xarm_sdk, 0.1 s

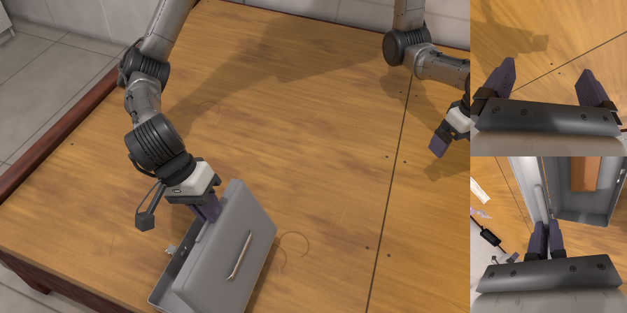R 456 -423 209, 36 36 -86, -61 -61 -51, 8. L 451 182 145, 0 0 -100, 0 -100 0, 94. Camera 823 -516 803, -60 24 -76, 37 93 0
right.set_servo_cartesian([456.4, -423.4, 209.1, -149.6, 0.1, -45.1])
right.set_gripper_position(73)
left.set_servo_cartesian([451.3, 182.4, 145.0, -180.0, 0.0, 0.0])
left.set_gripper_position(850)

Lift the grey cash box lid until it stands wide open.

right.set_servo_cartesian([462.4, -414.3, 213.5, -153.4, 0.1, -44.6])
right.set_gripper_position(53)
left.set_servo_cartesian([450.7, 183.2, 145.0, -180.0, 0.0, 0.0])
